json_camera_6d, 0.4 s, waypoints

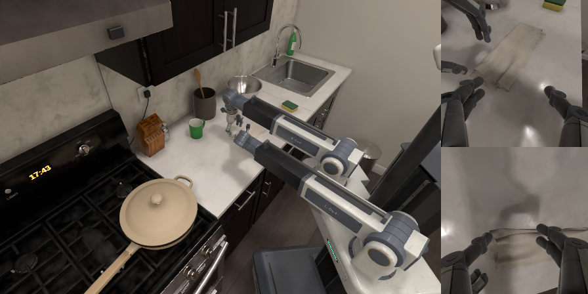R 81 -104 1413, 12 59 80, 60 -69 41, 72, tips 0 -45 146, 12 44 147, -12 44 147. L 148 -29 1330, 19 2 98, 95 23 -19, 100, tips 0 59 145, 12 -58 147, -12 -58 147. Camera 952, 2 -72 -69
{"right": {"position": [0.081, -0.104, 1.413], "rotation": [-0.794, -0.425, 0.435, 0.596, -0.689, 0.413], "gripper": 0.072, "thumb": [0.000, -0.045, 0.146], "index": [0.012, 0.044, 0.147], "middle": [-0.012, 0.044, 0.147]}, "left": {"position": [0.148, -0.029, 1.330], "rotation": [0.226, -0.974, -0.021, 0.955, 0.226, -0.193], "gripper": 0.100, "thumb": [0.000, 0.059, 0.145], "index": [0.012, -0.058, 0.147], "middle": [-0.012, -0.058, 0.147]}}

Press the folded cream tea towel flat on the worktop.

{"right": {"position": [0.079, -0.108, 1.417], "rotation": [-0.853, -0.364, 0.373, 0.510, -0.733, 0.451], "gripper": 0.072, "thumb": [0.000, -0.045, 0.146], "index": [0.012, 0.045, 0.147], "middle": [-0.012, 0.045, 0.147]}, "left": {"position": [0.156, -0.037, 1.338], "rotation": [0.235, -0.972, -0.011, 0.954, 0.233, -0.187], "gripper": 0.101, "thumb": [0.000, 0.059, 0.145], "index": [0.012, -0.058, 0.147], "middle": [-0.012, -0.059, 0.147]}}
